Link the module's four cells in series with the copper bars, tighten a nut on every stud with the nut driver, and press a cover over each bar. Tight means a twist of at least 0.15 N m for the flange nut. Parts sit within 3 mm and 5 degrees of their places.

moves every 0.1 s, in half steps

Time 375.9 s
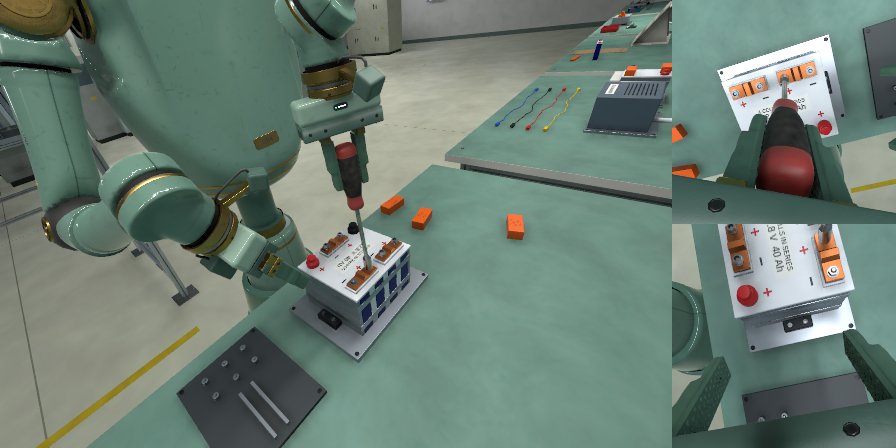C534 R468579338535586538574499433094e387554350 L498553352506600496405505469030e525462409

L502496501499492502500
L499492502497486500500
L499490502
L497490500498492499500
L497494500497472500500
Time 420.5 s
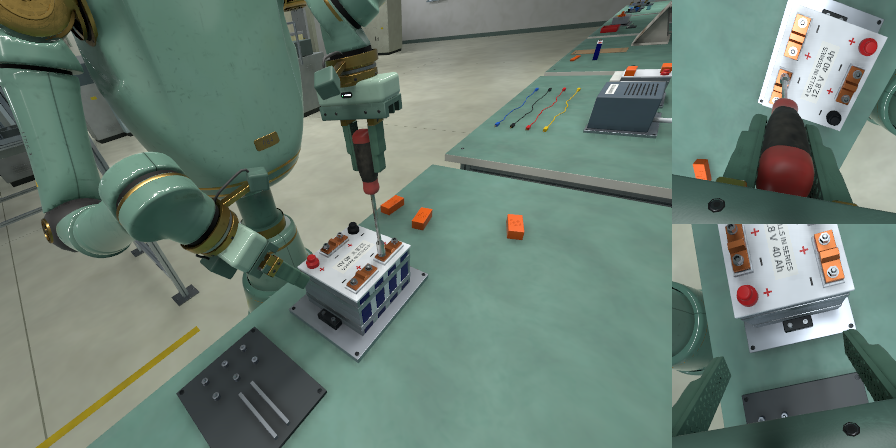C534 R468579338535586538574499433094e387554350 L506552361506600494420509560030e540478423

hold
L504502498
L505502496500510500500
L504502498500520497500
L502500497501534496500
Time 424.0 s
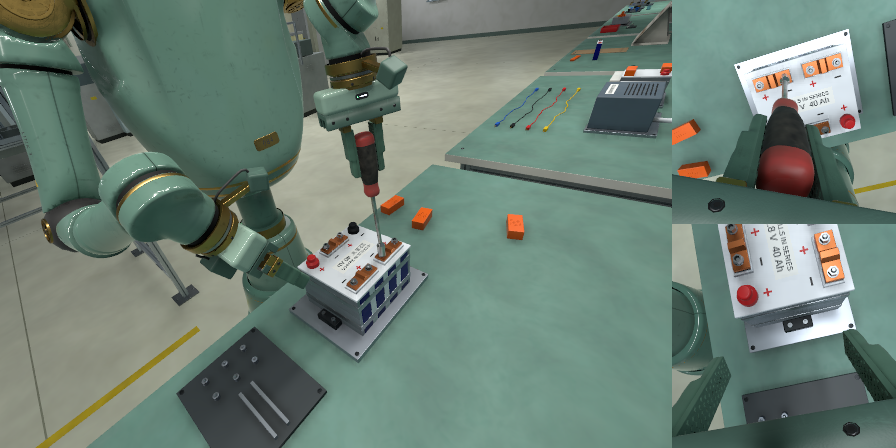C534 R468579338535586538574499433094e387554350 L505553361506600494405504468030e532460417

hold
L498496499500492500500
L500492500499486502500
L498490499500488500500
L497490500498490499500
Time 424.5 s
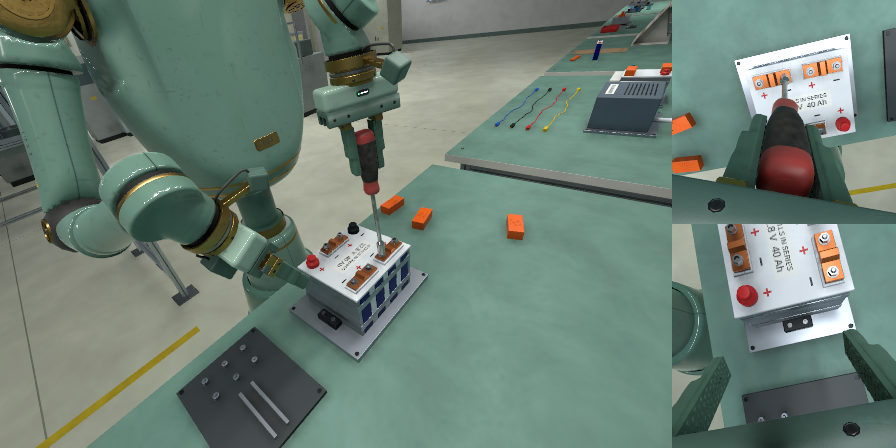C534 R468579338535586538574499433094e387554350 L505552361506600495408504461030e532459417

L497494500497472500500
L500496500497446505500
L499500502495420507500
L494500501494402505500
L494500498494392505500
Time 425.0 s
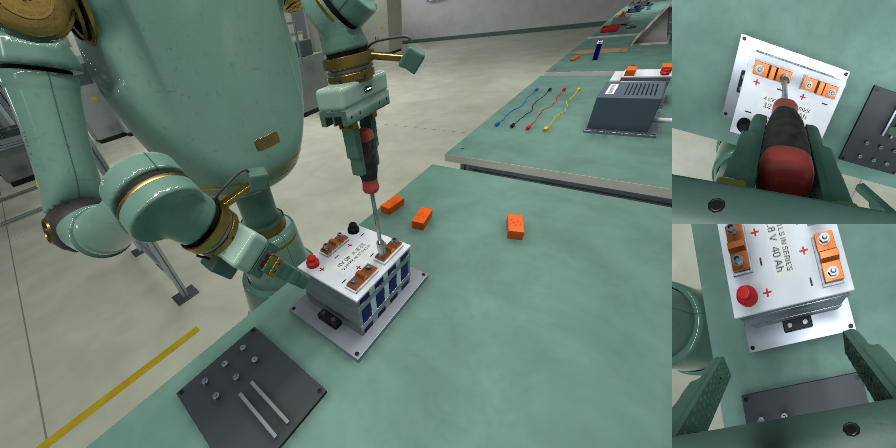C534 R468579338535586538574499433094e387554350 L504552361506600495449498414030e532460417

L496498499493390507500
L498498499493392507500
L501500498493392507500
L502500497494390508500
L502498494495390507500
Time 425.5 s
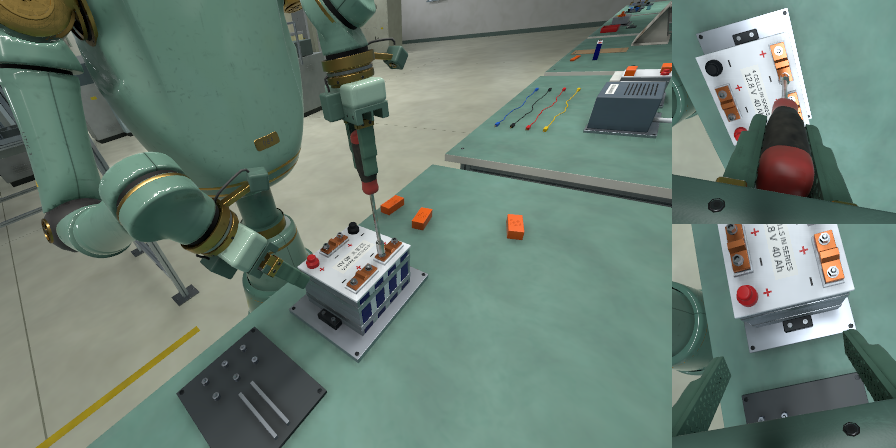C534 R468579338535586538574499433094e387554350 L504552360505600495544493410030e534463418

L501498496494390505500
L500498497494392505500
L503498500493390507500
L503498502493390507500
L503498502493390507500
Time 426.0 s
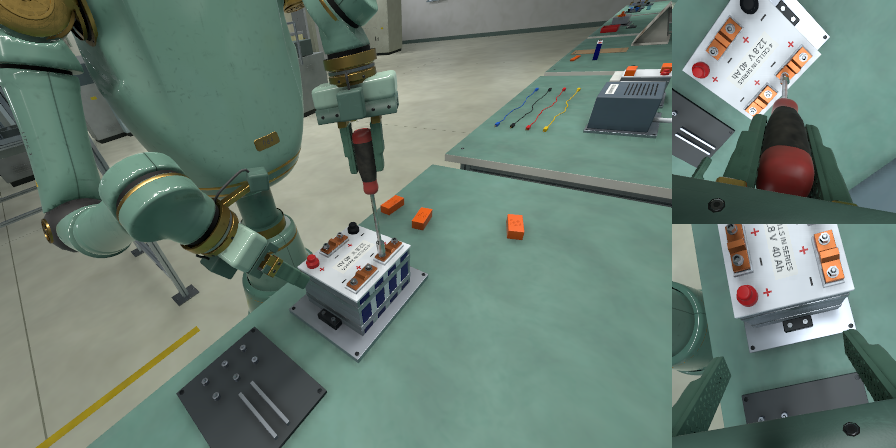C534 R468579338535586538574499433094e387554350 L505552359505600494599494488030e536466419

L502498501494390505500e503508502
L503498500495390507500
L503498500495390507500
L500498503494390505500
L501500506494390505500
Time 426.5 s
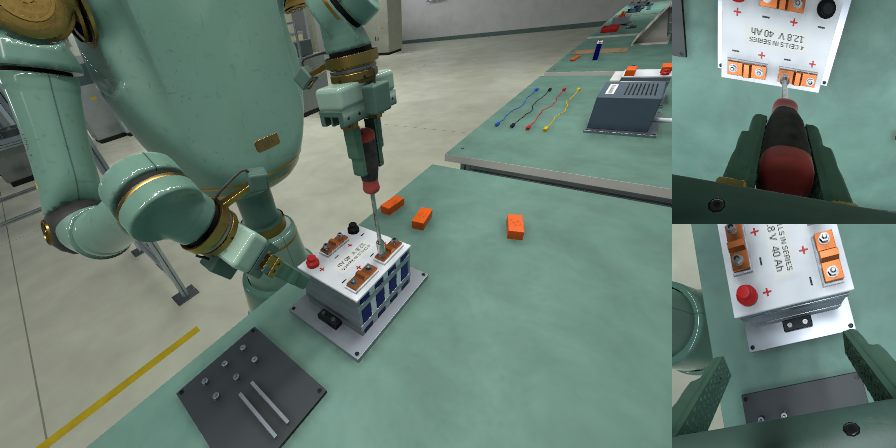C534 R468579338535586538574499433094e387555350 L505551359506600494564501577030e537470420

L503498507493392507500
L503500507493392507500
L499500502495390507500
L499500502495390507500
L496498502494390505500
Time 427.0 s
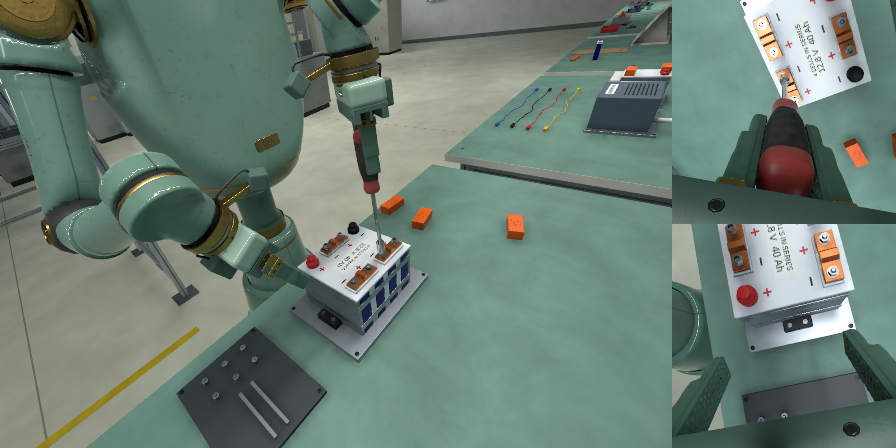C534 R468579338535586538574499433094e387555350 L506552360506600494471508595030e539475422

L498498506493394507500
L499498504495408507500
L499500502497428505500
L500500500498458503500
hold
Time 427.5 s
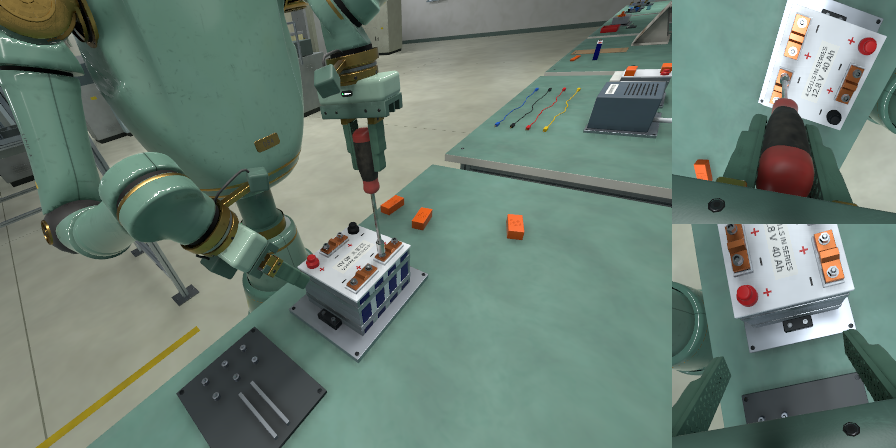C534 R468579338535586538574499433094e387555350 L506552361506600494420508559030e541480423

L500498503
hold
hold
L500500500
L502502501
hold
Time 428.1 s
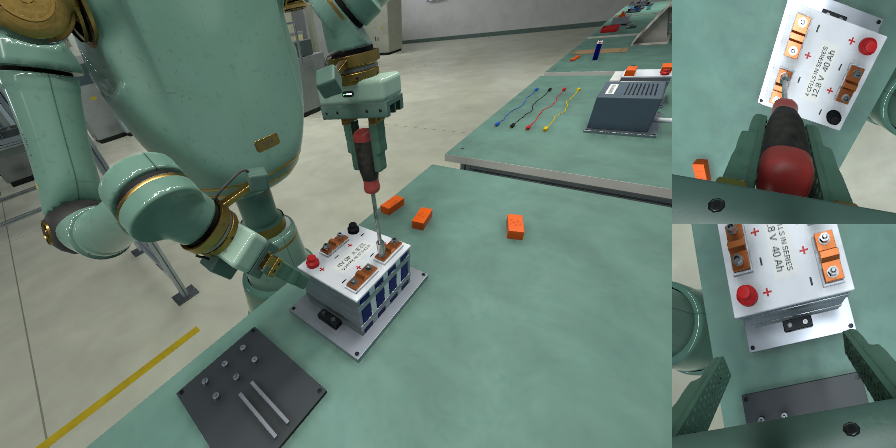C534 R468579338535586538574499433094e387555350 L506552361506600494420508560030e541480423

L499502502
L500502500
L501502498
hold
L502502497
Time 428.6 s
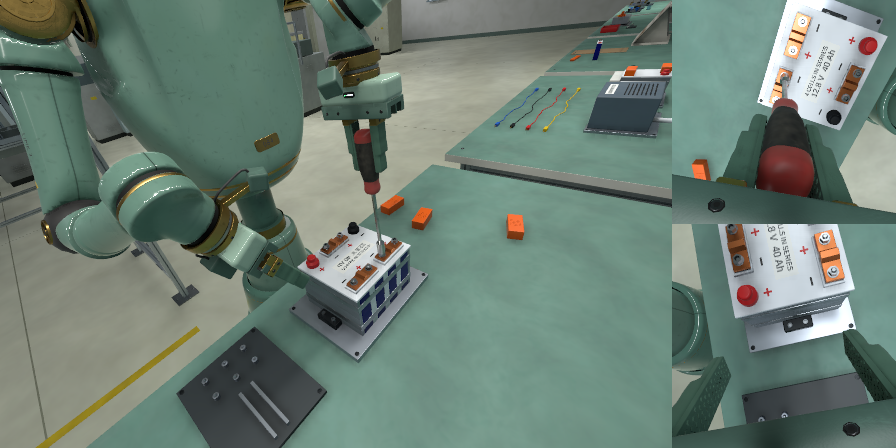C534 R468579338535586538574499433094e387555350 L506552361505600494420508560030e541480423

L501502498500510497500
L504500498500520497500
L502500497501532496500
L501500498501544496500
L501502498502556494500
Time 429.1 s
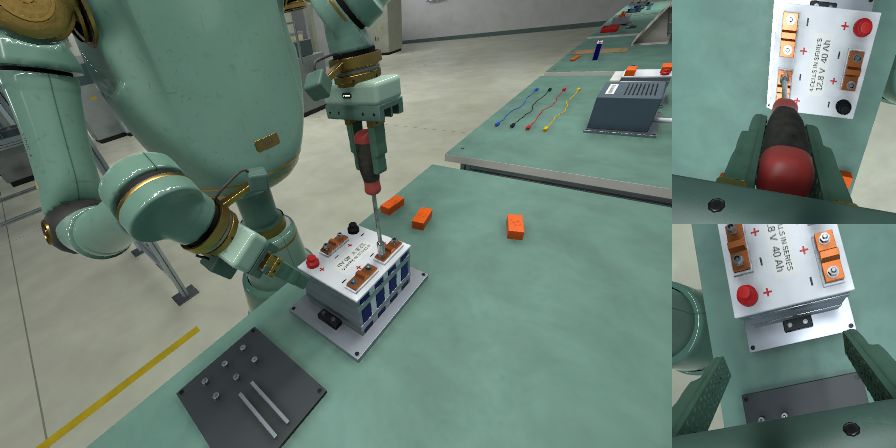C534 R468579338535586538574499433094e387555350 L507552360505600494439508579030e540479423

L503500500502568494500
L503500495505586493500
L501500496506602492500
L498500499504612491500
L496502499504614491500
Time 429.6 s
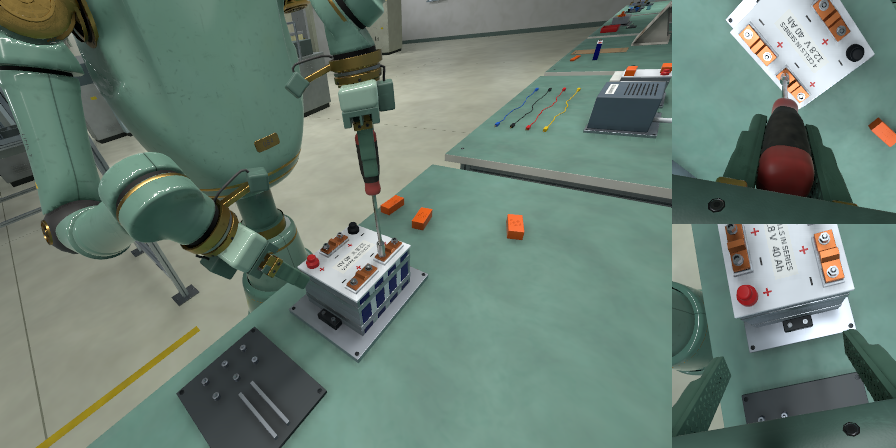C534 R468579338535586538574499433094e387555350 L506552359505600493521505598030e539474422

L498500496506614492500
L497500498506614492500
L497502498506614492500
L496502499506614492500
L497500498507614493500
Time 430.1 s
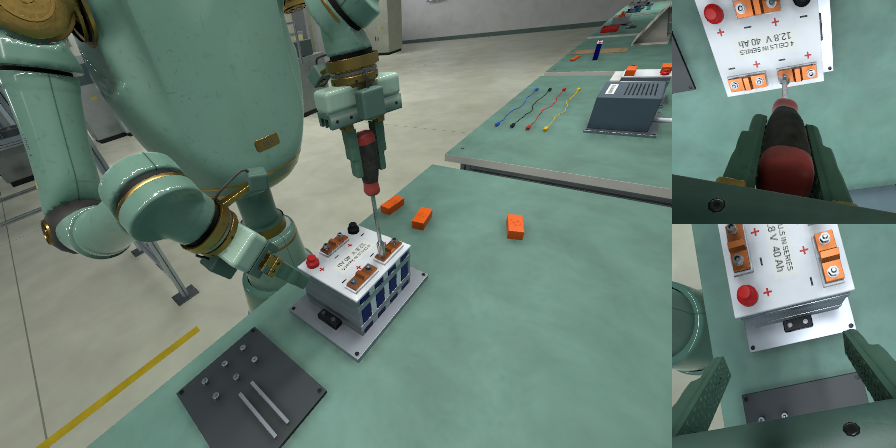C534 R468579338535586538574499433094e387555350 L505552359505600494594497533030e537470419

L497500498507616493500
L496498499507614493500
L498500503505614493500
L497500505505614493500
L497502505505614493500
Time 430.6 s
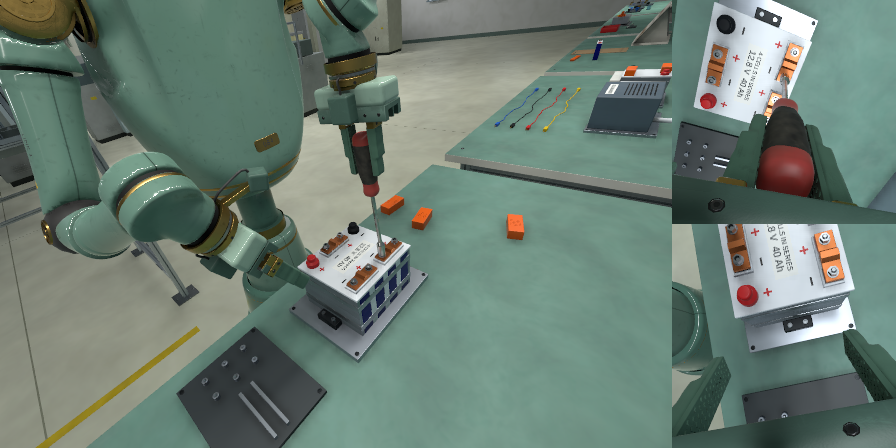C534 R468579338535586538574499433094e387555350 L504553360505600494576493436030e535466418

L497502505506616492500
L499502502507616493500
L499500502507614493500
L499500502507614493500
L503502507505616493500
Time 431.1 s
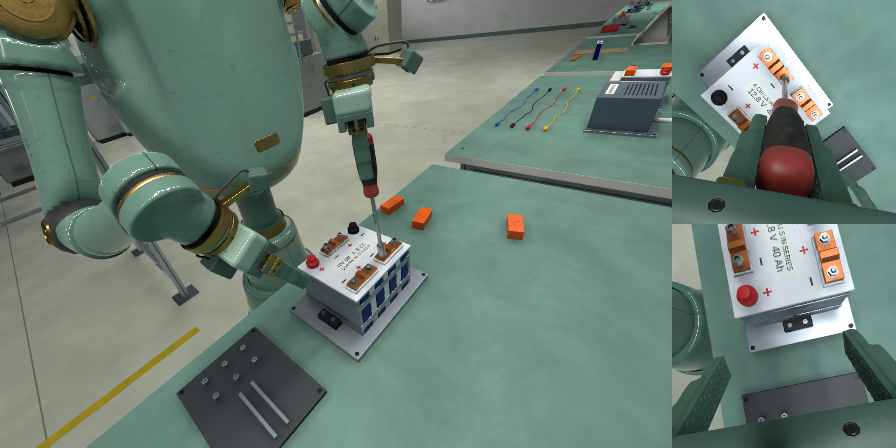C534 R468579338535586538574499433094e387555350 L504553360506600495483496402030e533463417

L503500507505616493500
L501500506506616492500
L502500501507610493500
L500500500507596493500
L499502502505576493500
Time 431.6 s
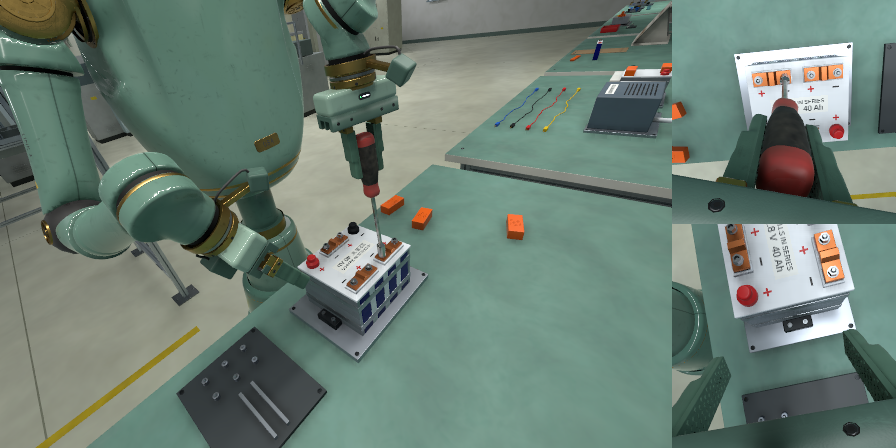C534 R468579338535586538574499433094e387555350 L505553361506600495410504457030e532461417

L502502501502544497500
hold
hold
hold
L499496502500492500500
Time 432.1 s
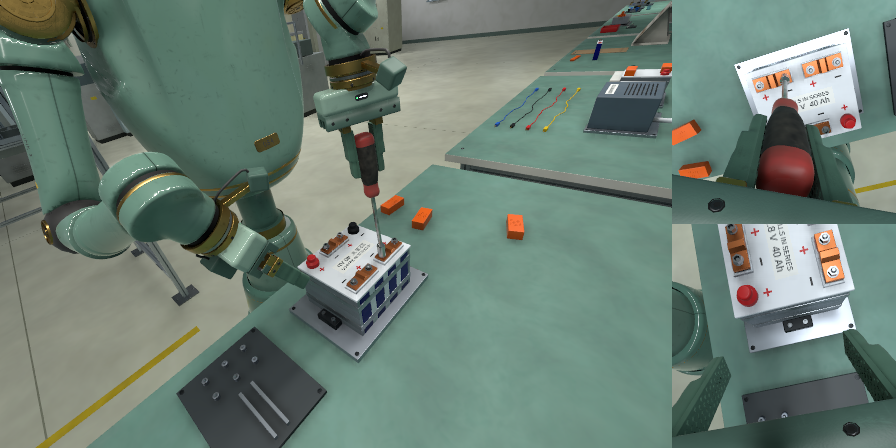C534 R468579338535586538574499433094e387555350 L505553361506600495405504469030e532460417

L500492503499484502500
L500490503
L497492500500490500500
L497494500499472502500
L494496501496446502500
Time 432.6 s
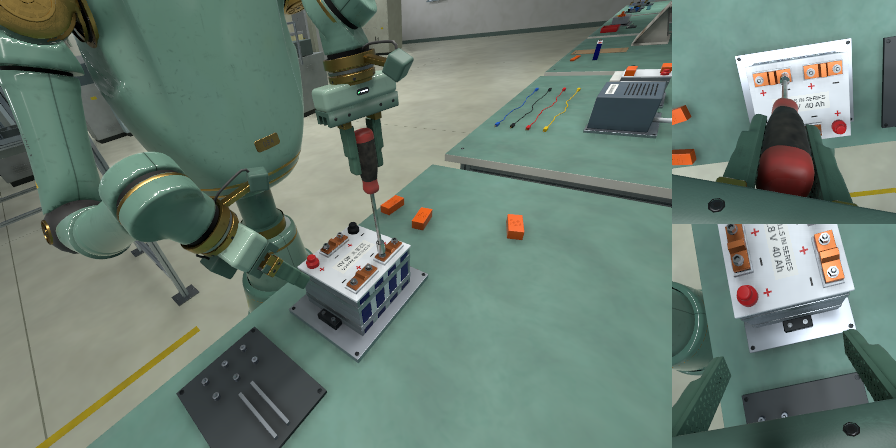C534 R468579338535586538574499433094e387555350 L505552361506600495413503450030e532460417

L496498499495418504500
L496498499494402505500
L496498499493392507500
L498500499493392507500
L500500497493392507500
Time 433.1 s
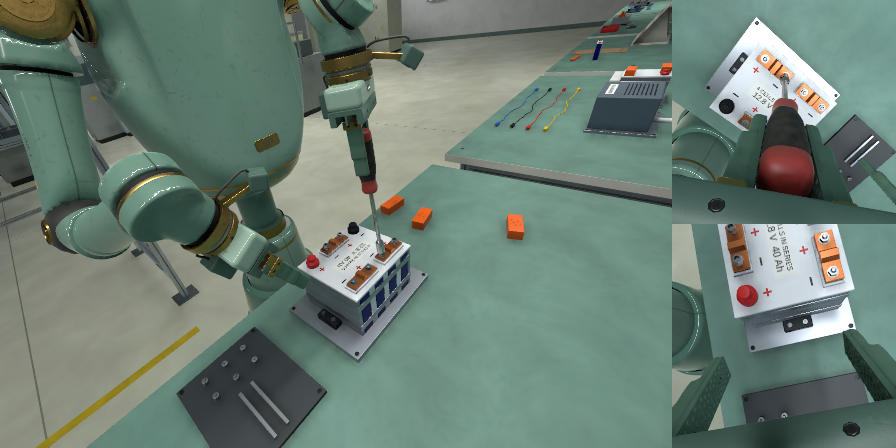C534 R468579338535586538574499433094e387555350 L504552361506600495485496401030e533461418

L500498497493390507500
L500498497493390507500
L501498498493390507500
L502498494495390507500
L502500494495390507500
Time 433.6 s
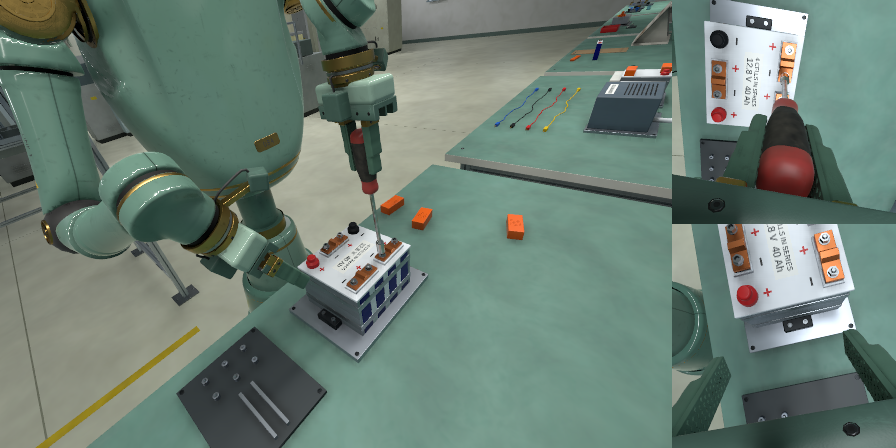C534 R468579338535586538574499433094e387555350 L504552359505600495575493434030e535465418

L500500497494390505500
L502498501491390506500
L506498502493390507500
L507498500494390508500
L503498500495390507500
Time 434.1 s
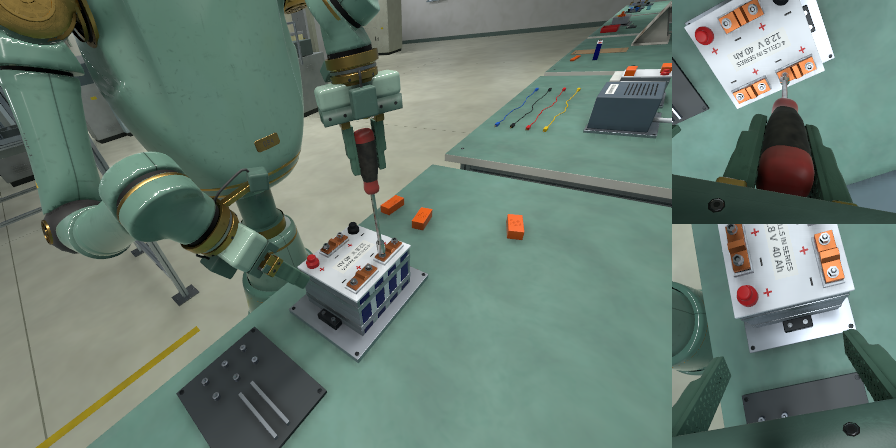C534 R468579338535586538574499433094e387555350 L505552359505600494596497527030e537469419

L500498503494392505500e503508502
L502498504494390505500
L502498504494390505500
L503498502495390507500
L501500506493390507500
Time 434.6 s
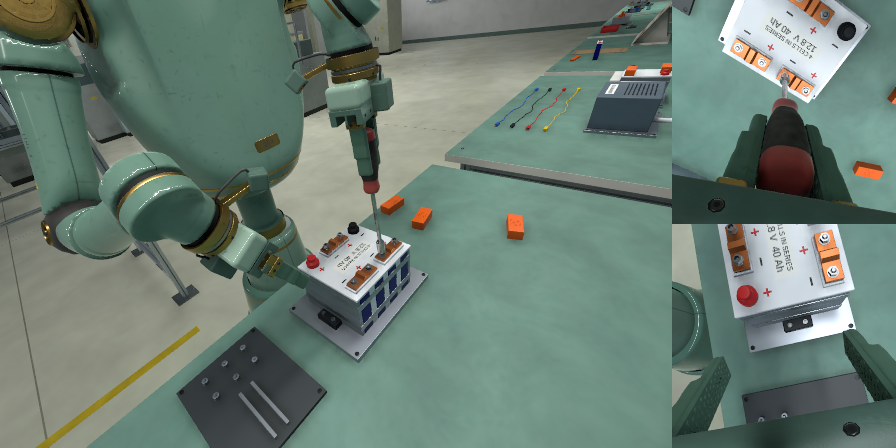C534 R468579338535586538574499433094e387555349 L506551359506600494530504595030e538473421

L503500507493390507500
L498500506494392505500
L499498502495392507500
L496500502495394507500
L499500502495408507500
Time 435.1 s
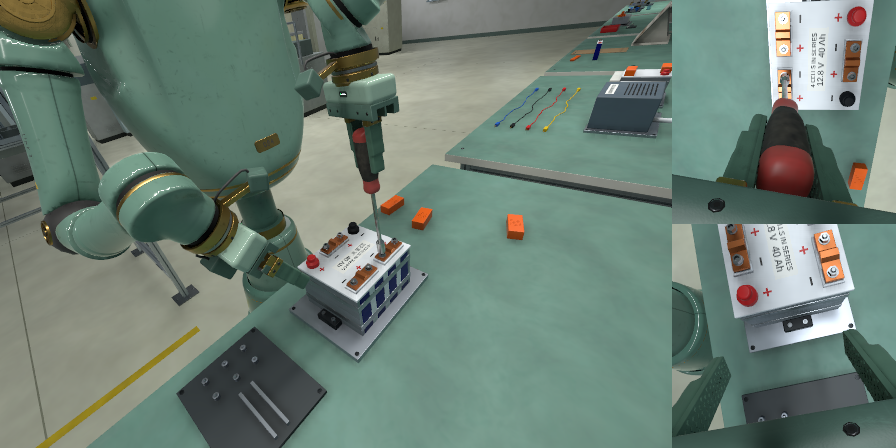C534 R468579338535586538574499433094e387555349 L506552360506600494445508583030e540479423

L497500505495428504500
L498498506496458502500
hold
hold
hold
L500500500500500500500
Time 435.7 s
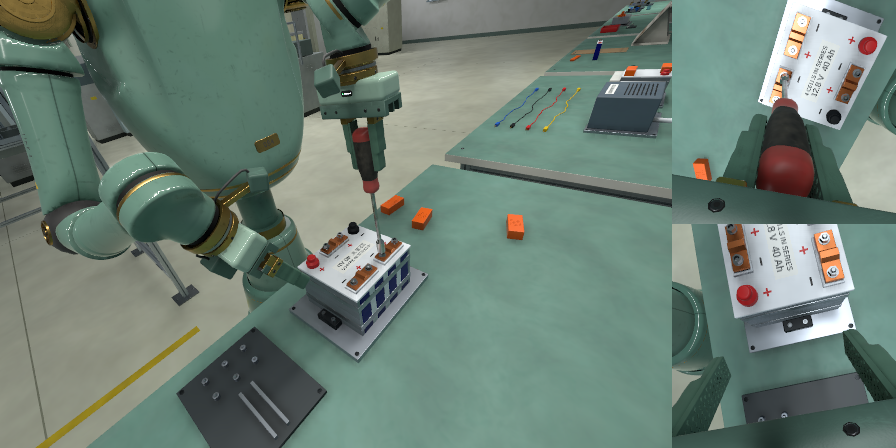C534 R468579338535586538574499433094e387555349 L506552361506600494420509560030e541481424

L498502499
hold
L500502500
L500504500
L500504500
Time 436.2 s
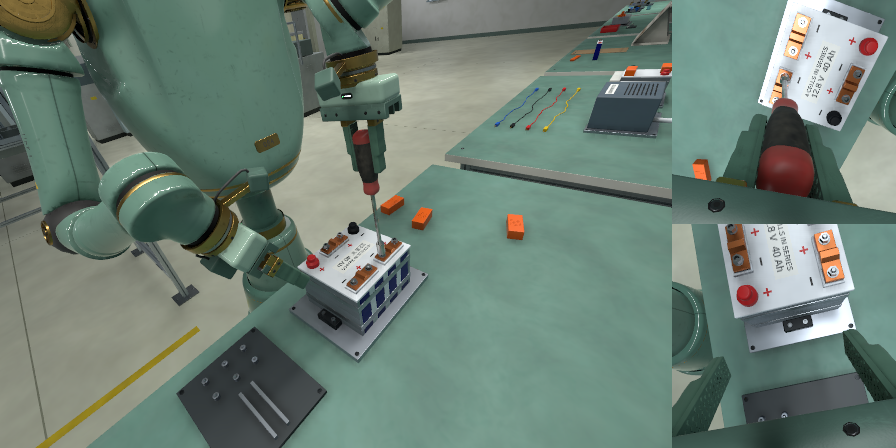C534 R468579338535586538574499433094e387555349 L506552361506600494420509560030e541482423

L501504498
hold
L504504498500504500500
L507502497500514500500
L505502496501528498500
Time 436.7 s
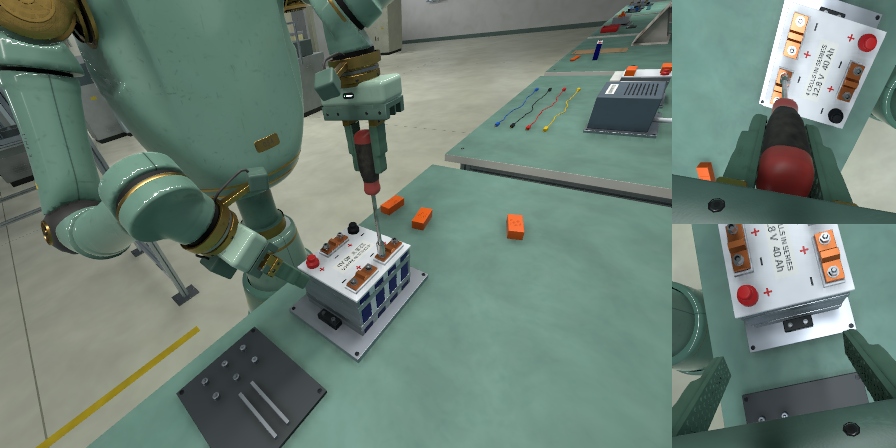C534 R468579338535586538574499433094e387555349 L507552360505600494424508565030e541482423

L502502497501540496500
L500500497502550494500
L500500497502560494500
L501500498502574494500
L501500496505594493500
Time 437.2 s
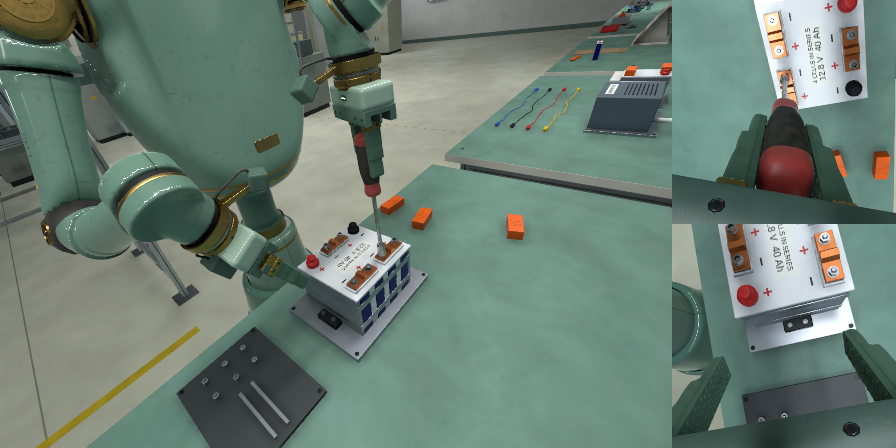C534 R468579338535586538574499433094e387555349 L506553360506600494470508595030e540479422

L500502497505608493500
L498502496506612492500
L498500499505612493500
L498500499505614493500
L498502499505614493500
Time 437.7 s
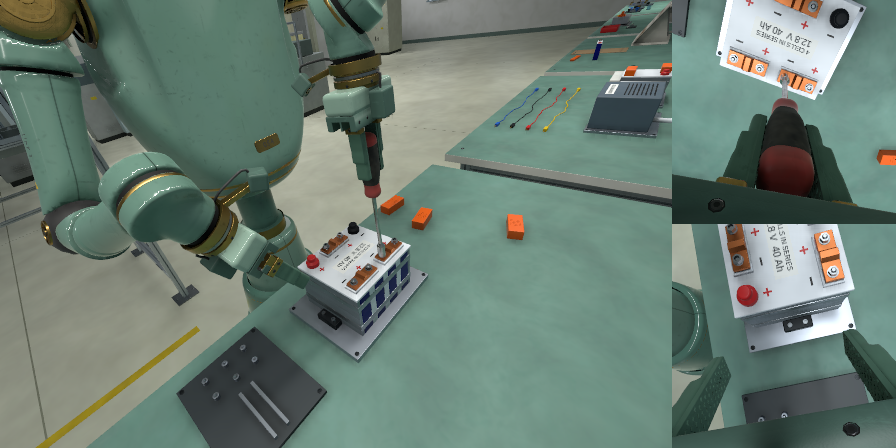C534 R468579338535586538574499433094e387555349 L506553359505600494565502576030e538474421

L495502497506614492500
L494502498506612492500
L494504498506614492500
L494504501505598493500
L499502502502570497500
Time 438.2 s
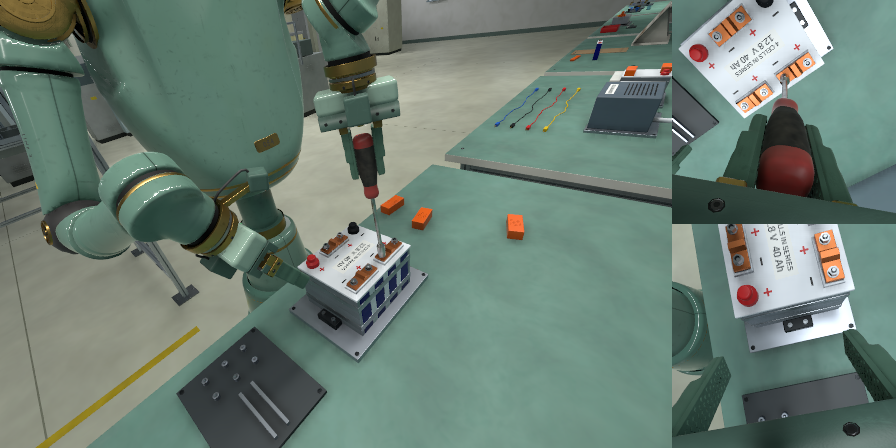C534 R468579338535586538574499433094e387555349 L505553359505600494600494493030e536469418

L499502502501548498500
L499502502501540498500
L496502499502538497500
L496502499502538497500
L502498501499494502500
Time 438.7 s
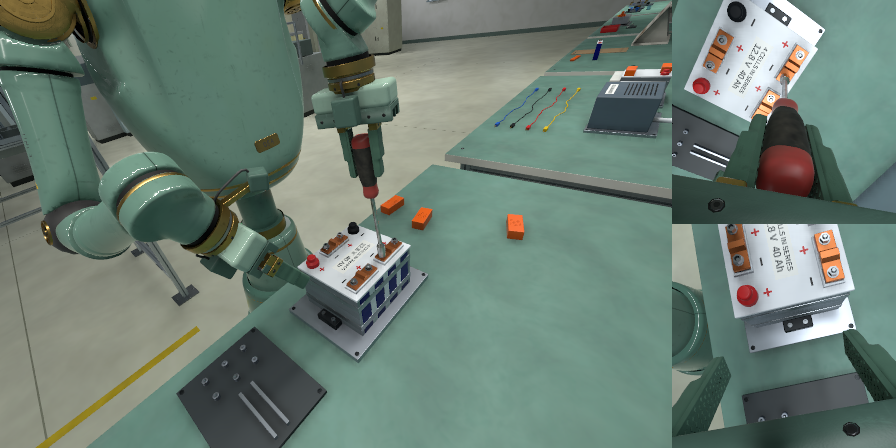C534 R468579338535586538574499433094e387555349 L504553359506600495592493462030e535467418

hold
L502498501499488502500
hold
hold
hold
